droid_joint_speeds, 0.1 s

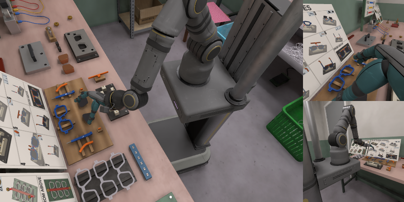R joints -15 28 13 121 80 -53 14, 532 88 966, 68 14 -72, 30 -95 10, 81, tips 13 -10 103, 18 89 104, 3 90 105. Torso joints 588. Base. Camera 461 498 1580, -23 -52 -82, -95 29 9

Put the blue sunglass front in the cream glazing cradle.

[0.53, -0.05, 0.04, 0.07, 0.06, 0.35, -0.24, 0.00, 0.000, 0.000, 0.000, 0.000, 0.000, 0.000, 0.000, 0.000, 0.000, -0.002, 0.000, 0.000, 0.00]
